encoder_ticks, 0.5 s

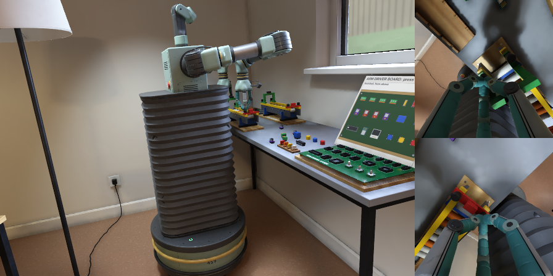R joints 99 18 -103 131 -118 92 73, 315 -41 860, 0 0 -100, -98 -21 0, 0, tips 0 -8 147, 6 2 146, -7 2 146. L joints 77 66 -78 142 -132 115 26, 313 278 859, 1 0 -100, 98 -20 1, 0, tips 0 7 147, 6 -3 145, -6 -4 147. Torso joints 286. Base. Camera -253 -1479 1093, 23 94 -24, 96 -26 -10
3171,2253,879,3544,710,3095,2876,0,0,-8,147,6,2,146,-7,2,146,2925,2800,1157,3662,548,3357,2339,0,0,7,147,6,-3,145,-6,-4,147,286,0,0,2048

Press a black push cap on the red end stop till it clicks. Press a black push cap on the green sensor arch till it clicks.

3164,2252,871,3540,704,3090,2875,0,0,0,144,-3,-2,143,2,-1,142,2917,2799,1153,3658,544,3349,2337,1,0,-1,143,-2,1,142,2,2,142,285,0,0,2048
